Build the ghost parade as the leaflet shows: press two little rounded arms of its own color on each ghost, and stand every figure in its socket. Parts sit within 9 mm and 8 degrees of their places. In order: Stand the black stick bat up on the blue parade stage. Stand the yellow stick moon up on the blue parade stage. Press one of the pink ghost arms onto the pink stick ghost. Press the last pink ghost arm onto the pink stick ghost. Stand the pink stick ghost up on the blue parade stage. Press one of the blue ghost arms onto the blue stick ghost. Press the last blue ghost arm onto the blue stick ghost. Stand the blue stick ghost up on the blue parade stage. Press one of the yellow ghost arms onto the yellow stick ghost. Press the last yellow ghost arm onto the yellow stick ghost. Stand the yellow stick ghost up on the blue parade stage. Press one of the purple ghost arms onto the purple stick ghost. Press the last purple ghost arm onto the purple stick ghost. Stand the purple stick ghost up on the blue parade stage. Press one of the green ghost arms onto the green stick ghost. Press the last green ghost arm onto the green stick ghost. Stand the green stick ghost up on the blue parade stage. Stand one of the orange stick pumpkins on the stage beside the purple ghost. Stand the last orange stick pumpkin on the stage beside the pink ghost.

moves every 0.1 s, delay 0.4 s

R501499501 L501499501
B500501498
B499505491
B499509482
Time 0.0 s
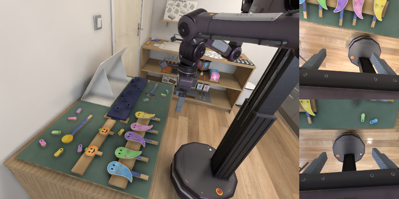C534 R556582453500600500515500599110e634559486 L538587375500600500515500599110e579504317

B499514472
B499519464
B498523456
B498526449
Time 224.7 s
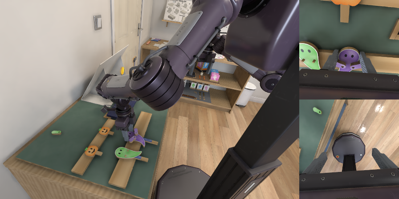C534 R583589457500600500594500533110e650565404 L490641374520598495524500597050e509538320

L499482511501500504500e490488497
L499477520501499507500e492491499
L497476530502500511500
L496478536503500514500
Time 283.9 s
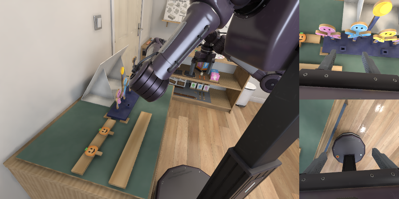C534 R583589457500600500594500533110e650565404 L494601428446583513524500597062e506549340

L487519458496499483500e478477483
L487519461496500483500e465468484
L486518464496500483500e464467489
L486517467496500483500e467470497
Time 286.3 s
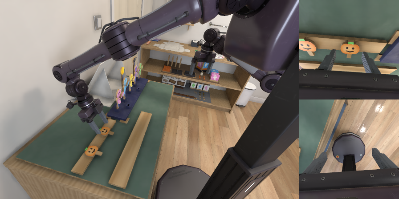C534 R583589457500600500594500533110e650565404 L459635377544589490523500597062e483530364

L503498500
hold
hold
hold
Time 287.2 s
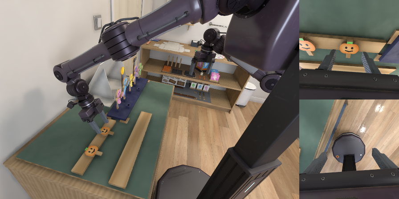C534 R583589457500600500594500533110e650565404 L459635378544589490523500597062e483530363

L505502499e499498497
L505503499e499498497
L506503499e501500500
L505503499e502501503
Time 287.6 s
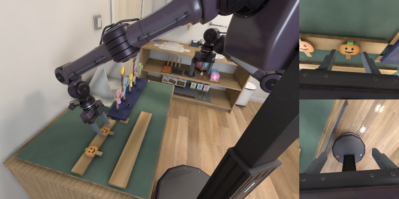C534 R583589457500600500594500533110e650565404 L460637377544589490523500597062e484531363

L505502499e501501504
L504501499e501500503
L502500499500500501500e501500503
Le501500503
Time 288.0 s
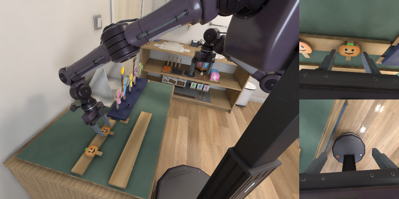C534 R583589457500600500594500533110e650566404 L462639377544589489523500597062e483530362

L503499499
L503499500
hold
L502498500500500500460
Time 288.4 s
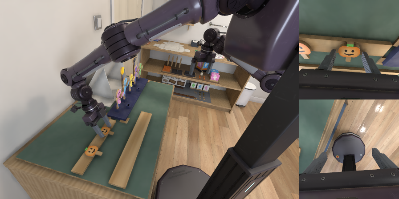C534 R583589457500600500594500533110e650565404 L462640377544589490523500597062e483530362

L502498499500500500460
L502498499500500500460
hold
L503499499500500500460
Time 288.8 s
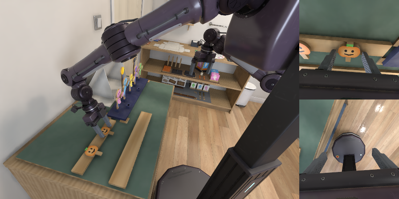C534 R583589457500600500594500533110e650565404 L462640377544589489523500597062e484530362

L503499499500500500490
L503499499500500500490
L502499499500500500490
hold
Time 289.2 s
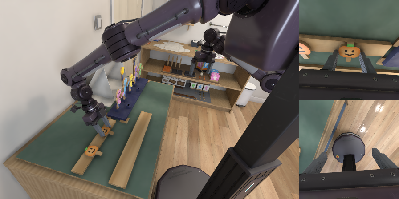C534 R583589457500600500594500533110e650565404 L462640377544589489523500597050e484531363

hold
hold
hold
L502497499
L502495499
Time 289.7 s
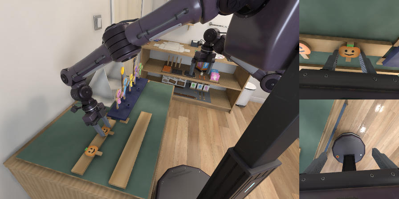C534 R583589457500600500594500533110e650565404 L462640377544589489523500597050e484531363

L502491499
L502488499e494488486
L503488499501500501500e493485483
L508488498501499502500e496484479
L514487499501499504500e497480469
L519486500501500506500
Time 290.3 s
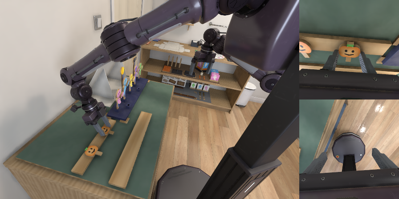C534 R583589457500600500594500533110e650565404 L462639377544589489523500597050e483529361

L525487500502500508500
L531489501503500510500
L536491503503500511500
R501500500 L538490509503500513500
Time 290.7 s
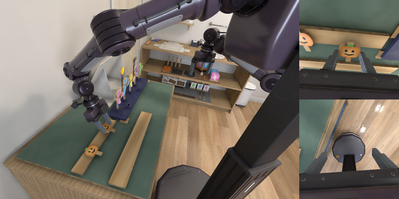C534 R583589457500600500594500533110e650565404 L465634377541591490523500597050e480521349

L537490516503500514500
L531490526503500514500
L524491534504500514500
L519493537503500515500
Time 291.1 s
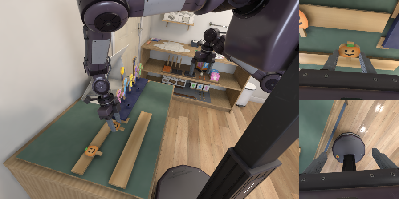C534 R583589457500600500594500533110e650565404 L477629376527596493523500597050e477503340

L516494537503500515500
L513494539503501515500
L510495542503501515500
L507496544503500516500
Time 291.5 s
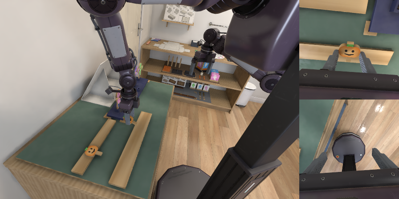C534 R583589458500600500594500533110e650565404 L491625387506600499523500597050e476499340

L505497544503500516500
L505497544503500516500e529552518
L505497544503500516500e531547517
L504496543503500516500e520531525
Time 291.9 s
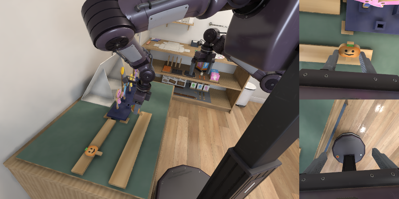C534 R583589457500600500594500533110e650565404 L497623404484599504523500597050e481518340

L503494544503500516500e505514538
L504496544503500516500
L506498543503500515500
L506498542503500515500
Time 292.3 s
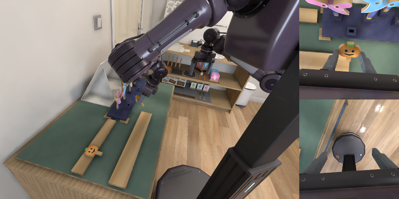C534 R583589458500600500594500533110e650565404 L500622424461592509523500597050e493540347

L506498542504500515500
L507498543504500515500
L506498543503501516500
L501499542503501516500
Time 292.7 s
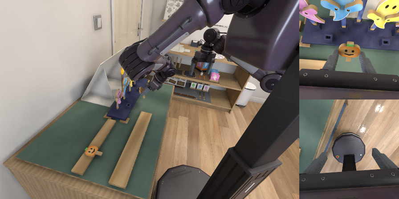C534 R583589457501600500594500533110e650565404 L503621444441579513523501597050e495545366

L492500537503500515500
L482503525502500511500
L477506513502501507500
L481506504501501504500
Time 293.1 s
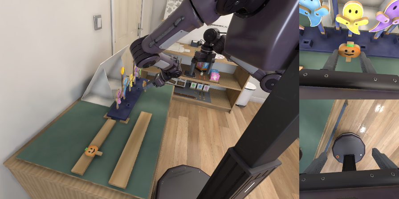C534 R583589457500600500594500533110e650565404 L505621463424562518523500597050e502544391

L489503500501500502500
L496501499
hold
hold
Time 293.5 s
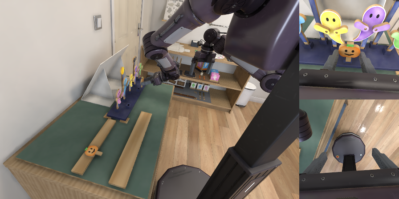C534 R583589458500600500594500533110e650565404 L499622476414547520523500597050e510541405

hold
hold
hold
L500500498
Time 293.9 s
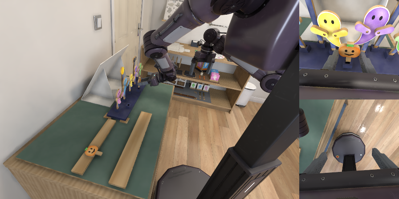C534 R583589457500600500594500533110e650565404 L496623477413545521523500597050e510540406

hold
L500500498
hold
L501499499
hold
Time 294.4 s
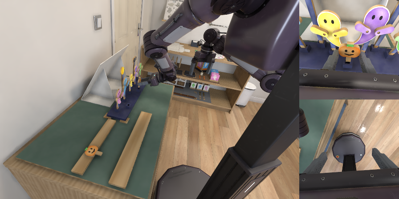C534 R583589457500600500594500533110e650565404 L496623476413545521523500597050e510540406

hold
L501500500499500501500
L501501500
L502502499
L501503499
L500503499
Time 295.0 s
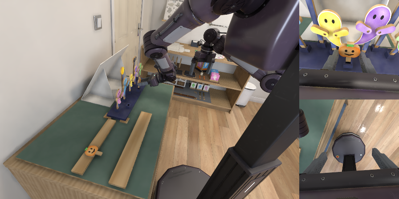C534 R583589457500600500594500533110e650565404 L495624476413545520523500597050e510540406

L500503499
L501503499
L501503499
L501504499
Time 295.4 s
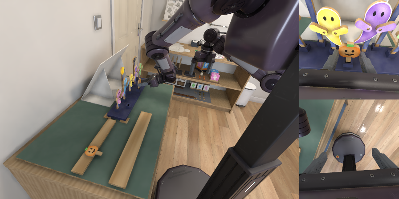C534 R583589457500600500594500533110e650565404 L496625476413544520523501597050e512541406

L501505498
L501504498
L501504498
L501503498
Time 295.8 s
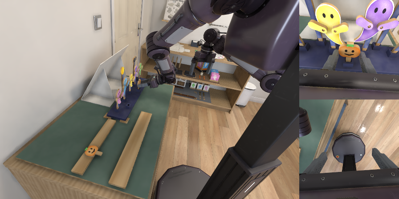C534 R583589457500600500594500533110e650565404 L495627476413544520523501597050e513541407

L501503499
L501503499
L501502499
L501501499
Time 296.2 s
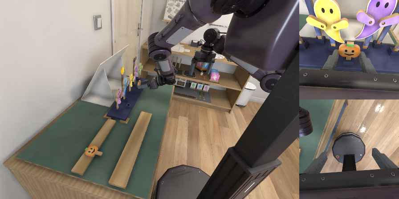C534 R583589458500600500594500533110e650565404 L496629476413544520523501597050e514542407

L500501499
L500501499
L500502499
L500503499
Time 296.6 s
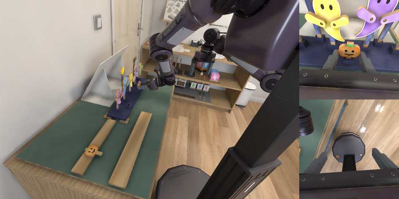C534 R583589457500600500594500533110e650565404 L496631476413544520523501597050e516543408

L500499499
hold
hold
hold
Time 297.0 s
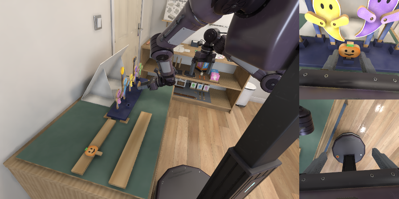C534 R584589457500600500594500533110e650565404 L496631476412544520523501597050e517543408

hold
hold
L501499499500500500514
hold
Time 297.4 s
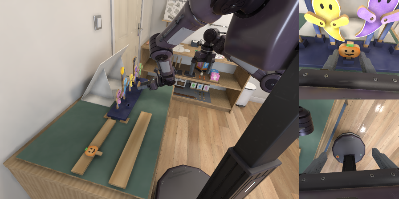C534 R583589458500600500594500533110e650565404 L495631476413545520523501597050e516543408

hold
hold
hold
hold
hold
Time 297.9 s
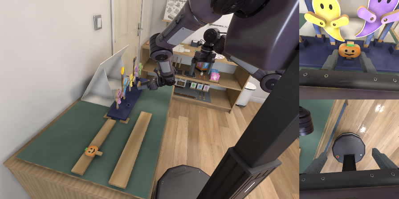C534 R583589457500600500594500533110e650565404 L495631476413544520523501597059e516543408

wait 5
L513492497
L524487494500500499500
L520489491499500498500
L511492488499500496500
L508493480499500493500
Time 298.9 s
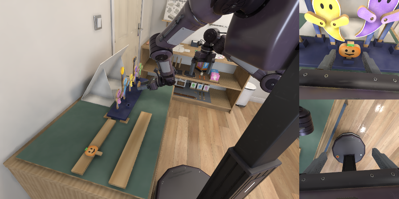C534 R583589457500600500594500533110e650565404 L496630476413544520523501597064e516543408

L507493470498500489500
L505492460497500486500
L503491453497499485500
L500493450497499485500
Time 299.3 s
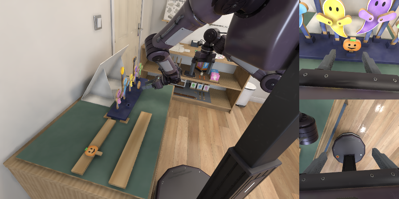C534 R583589457500600500594500533110e650565404 L504626472415549520523501597064e512543404

L498496450497500485500
L497498451497500485500
L496499452497499486500e496494443
L495499452497499486500e500491446
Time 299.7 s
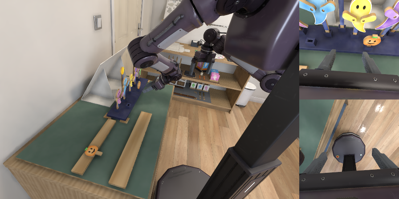C534 R583589457500600500594500533110e650565404 L505623454428567517523501597064e498543385

L494499451497500486500e502487448
L493500451497500486500e500483453
L492501451497500486500e495475462
L491501452497499486500
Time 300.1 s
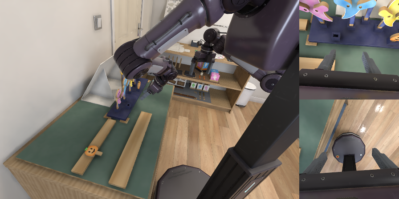C534 R583589457500600500594500533110e650565404 L502622432445583513523501597064e492541358

L490501452497499486500
L489502450497499486500
L489502449497500486500
L489503451497500486500
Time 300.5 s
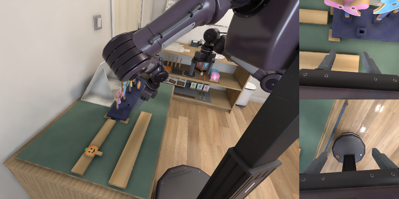C534 R583589457500600500594500533110e650565404 L497622411464593508524500597064e490532338

L488503454497500486500e474432546
L486503457497500485500e484449543
L483503458498500485500e495471523
L480504456498500485500
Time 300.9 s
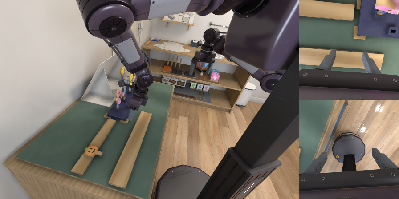C534 R583589457500600500594500533110e650565404 L491623389485599503523500597064e480507334

L477505456497500486500
L475507458497500486500
L475508463497500486500
L477507474498500489500
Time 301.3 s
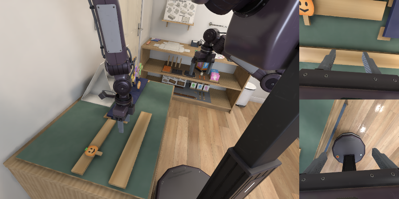C534 R583589458501600500594500533110e650565404 L483626371507600498523500597064e473485349

L480505483498500492500
L482504486498500494500
L485505488498500494500
L488505492499500494500
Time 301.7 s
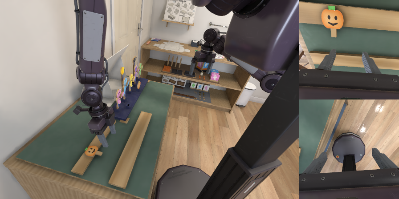C534 R583589457500600500594500533110e650565404 L470629355527596493524500597064e474489346

L489505496499500495500
L488505496499500496500
L489505497499500496500
L499508494499499495500e502530541
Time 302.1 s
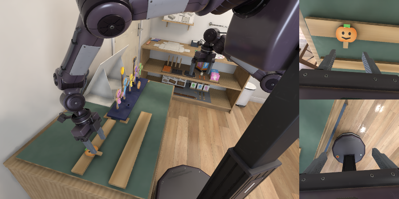C534 R583589457500600500594500533110e650565404 L462632349537593491523500597064e479507336

L504508495499499496500e503525543
L492500501499501500500e504519543
L485493505500502503500e502511532
L491494503e501504514
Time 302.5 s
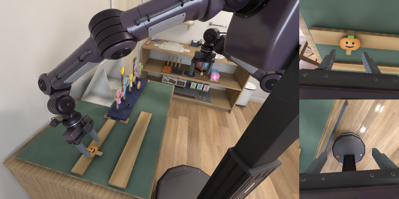C534 R583589457500600500594500533110e650565404 L457635348544589491522499597064e481522345

hold
hold
hold
hold
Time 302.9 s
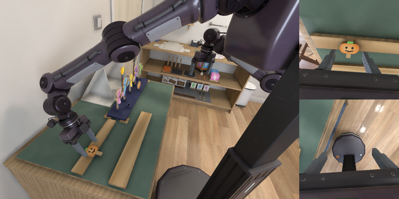C534 R583589458500600500594500533110e650565404 L453635349544589490523499597064e483530362

hold
L503499500
L504500500e499497496
L505501499e499497494
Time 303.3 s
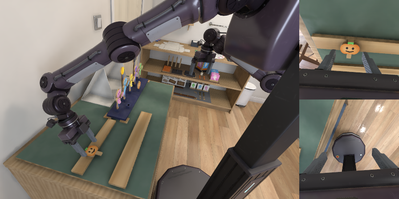C534 R583589457500600500594500533110e650565404 L453636348544589490523500597064e484530363

L506502499e499498494
L506503499e500500495
L505502500e500500497
L505502500e501500498
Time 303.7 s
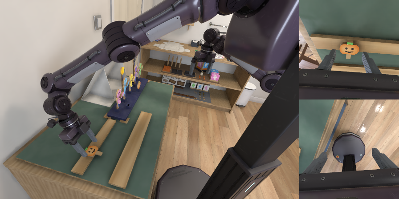C534 R583589458500600500594500533110e650565404 L453636349544589490523500597064e483530362

L505503499499499501500e501500499
L505503499e501501500
L504502500
L503501499e499500500
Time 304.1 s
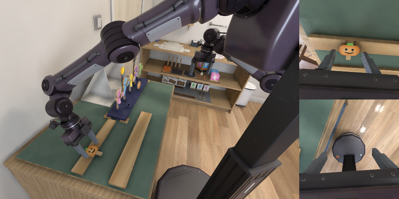C534 R583589457500600500594500533110e650565404 L455638349544589490523500597064e483530360

hold
hold
hold
hold
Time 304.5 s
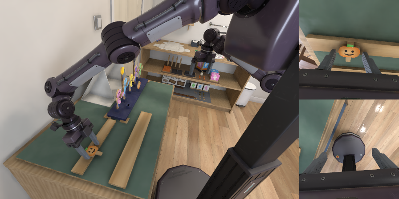C534 R583589457500600500594500533110e650565404 L455640348544589489523501597064e483530359

L503498500501500500460
L503498500501500500460
L502498499500500500460
hold
L503498501500500500460
L503498500500500500460
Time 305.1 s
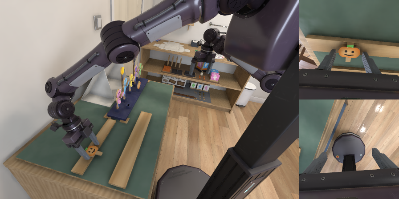C534 R583589457500600500594500533110e650565404 L455640348544589490522500597064e483530359

L502498499500500501490
L502498500500500501490
L503498500500500500490
hold
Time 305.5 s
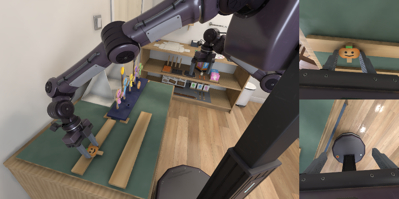C534 R583589457500600500594500533110e650565404 L455640348544589490522500597049e483530359

hold
hold
hold
hold
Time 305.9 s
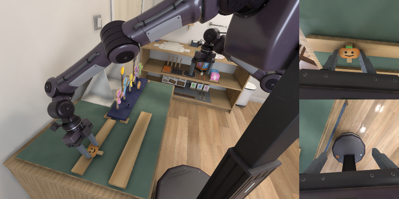C534 R583589457500600500594500533110e650565404 L455640348544589490523500597049e483529359

L503498499500501500514
L502498499500500500509
hold
hold
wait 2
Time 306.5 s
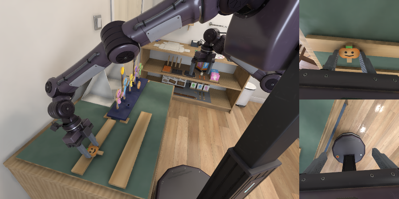C534 R583589457500600500594500533110e650565404 L455640348544589489523500597049e483530359

hold
hold
hold
hold
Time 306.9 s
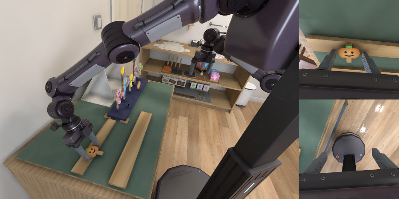C534 R583589457500600500594500533110e650565404 L455640348544589490522500597058e483530359

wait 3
L504498500e498496494
L505498500500498501500e498494490
L505498499500496501500e499495492
L505499498501496500500e499497495
L505499499501496500500
L504498500500497500500
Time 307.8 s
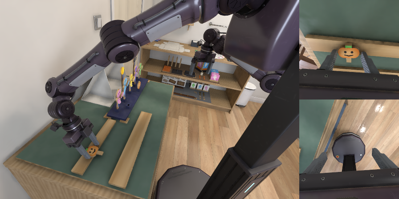C534 R583589457500600500594500533110e650565404 L455640349544589490522500598058e483529358

L504498499500498500500
hold
L503498499500499500500
hold
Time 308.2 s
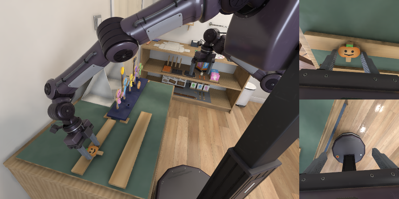C534 R583589457500600500594500533110e650565404 L457640348544589493516500599058e482527354

hold
hold
hold
L504498500
